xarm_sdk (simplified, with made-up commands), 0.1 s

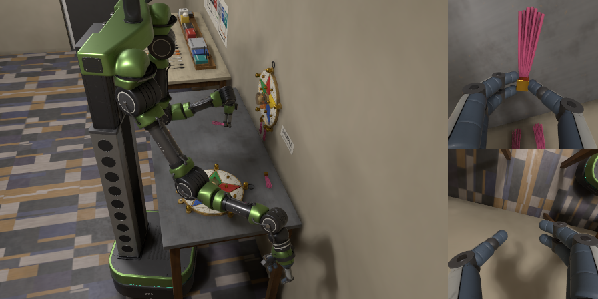R 618 -562 905, 0 0 -100, -58 82 0, 46, tips 0 -32 146, 12 31 146, -12 31 147. L 395 339 908, 0 1 -100, 17 99 1, 12, tips 0 14 145, 12 -15 146, -12 -15 146. Base. Camera 416 -1319 2110, -2 77 -64, 100 5 4
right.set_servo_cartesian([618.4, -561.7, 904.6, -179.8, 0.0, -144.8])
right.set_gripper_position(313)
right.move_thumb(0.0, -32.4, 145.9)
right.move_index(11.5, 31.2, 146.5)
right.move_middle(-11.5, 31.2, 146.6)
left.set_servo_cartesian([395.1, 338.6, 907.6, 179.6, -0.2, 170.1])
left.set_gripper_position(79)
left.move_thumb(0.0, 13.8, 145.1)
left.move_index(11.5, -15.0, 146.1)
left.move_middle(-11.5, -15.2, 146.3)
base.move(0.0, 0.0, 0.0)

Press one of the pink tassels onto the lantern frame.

right.set_servo_cartesian([618.5, -561.9, 904.5, -179.8, 0.0, -144.8])
right.set_gripper_position(312)
right.move_thumb(0.0, -31.5, 145.4)
right.move_index(11.5, 30.6, 146.5)
right.move_middle(-11.5, 30.7, 146.6)
left.set_servo_cartesian([395.6, 338.4, 907.2, 179.5, -0.2, 170.1])
left.set_gripper_position(0)
left.move_thumb(0.0, 0.2, 139.4)
left.move_index(11.5, -3.9, 141.7)
left.move_middle(-11.5, -3.0, 141.8)
